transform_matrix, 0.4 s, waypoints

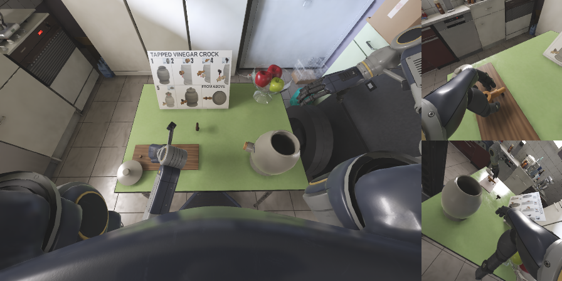R 440 -450 262, 1 0 -100, -1 100 0, 96, tips 15 -29 113, 21 123 113, 4 124 114, -12 124 111, -29 119 90. L 361 190 87, 40 -11 -91, -15 -99 5, 36, tips 14 -22 124, 24 -72 125, 7 -73 126, -10 -40 66, -21 -40 60. Base. Camera 94 -6 692, 44 -2 -90, -6 -100 0
right matrix: -1.000 -0.010 0.005 0.440 -0.010 1.000 0.004 -0.450 -0.005 0.004 -1.000 0.262; gripper: 0.096; thumb: 0.015 -0.029 0.113; index: 0.021 0.123 0.113; middle: 0.004 0.124 0.114; ring: -0.012 0.124 0.111; little: -0.029 0.119 0.090
left matrix: 0.905 -0.146 0.400 0.361 -0.112 -0.988 -0.108 0.190 0.411 0.053 -0.910 0.087; gripper: 0.036; thumb: 0.014 -0.022 0.124; index: 0.024 -0.072 0.125; middle: 0.007 -0.073 0.126; ring: -0.010 -0.040 0.066; little: -0.021 -0.040 0.060
base: 0.000 0.000 0.000

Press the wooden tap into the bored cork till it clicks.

right matrix: -1.000 -0.010 0.006 0.440 -0.010 1.000 0.004 -0.450 -0.006 0.004 -1.000 0.262; little: -0.029 0.120 0.089
left matrix: 0.926 -0.051 0.375 0.359 -0.044 -0.999 -0.025 0.209 0.376 0.007 -0.927 0.080; gripper: 0.038; thumb: 0.015 -0.020 0.124; index: 0.024 -0.073 0.125; middle: 0.006 -0.072 0.126; ring: -0.010 -0.040 0.065
